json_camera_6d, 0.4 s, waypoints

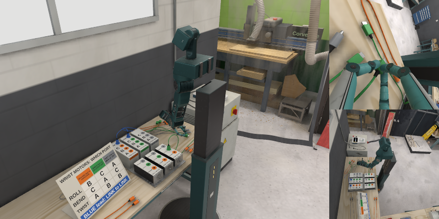R 174 197 2097, 72 68 -8, -18 8 -98, 10, tips 0 -19 151, -1 -1 149, -17 10 151. Base. Camera 1252, -2 -88 -48
{"arm": {"position": [0.174, 0.197, 2.097], "rotation": [0.665, -0.725, -0.180, -0.182, 0.076, -0.980], "gripper": 0.010, "thumb": [0.000, -0.019, 0.151], "index": [-0.001, -0.001, 0.149], "middle": [-0.017, 0.010, 0.151]}, "base": [0.000, 0.000, 0.000]}

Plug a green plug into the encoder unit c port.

{"arm": {"position": [0.174, 0.197, 2.097], "rotation": [0.665, -0.725, -0.180, -0.182, 0.076, -0.980], "gripper": 0.000, "thumb": [-0.001, -0.005, 0.144], "index": [-0.006, -0.005, 0.146], "middle": [-0.001, -0.005, 0.140]}, "base": [-0.023, 0.000, 0.000]}
